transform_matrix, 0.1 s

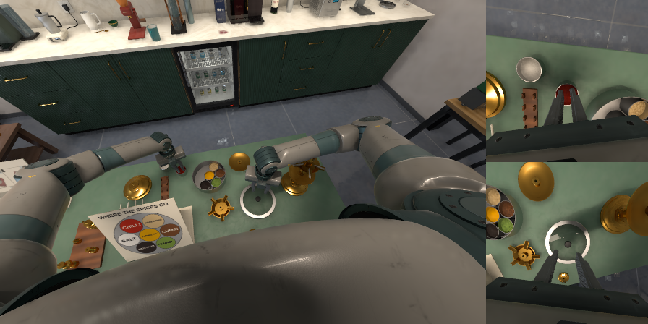R 358 -142 169, 0 0 -100, -41 -91 0, 44. L 611 245 41, 0 0 -100, 27 -96 0, 16. Base. Head -12 60. Camera 121 -14 865, 49 -11 -87, -21 -98 0
right matrix: 0.911 -0.413 -0.004 0.358 -0.413 -0.911 -0.003 -0.142 -0.003 0.004 -1.000 0.169; gripper: 0.044
left matrix: 0.964 0.267 -0.005 0.611 0.267 -0.964 -0.002 0.245 -0.005 0.001 -1.000 0.041; gripper: 0.016
base: 0.000 0.000 0.000
head: -0.211 1.045

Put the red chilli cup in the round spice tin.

right matrix: 0.911 -0.413 -0.004 0.358 -0.413 -0.911 -0.002 -0.142 -0.003 0.003 -1.000 0.169
left matrix: 0.964 0.267 0.003 0.611 0.267 -0.964 -0.004 0.244 0.002 0.004 -1.000 0.037; gripper: 0.033
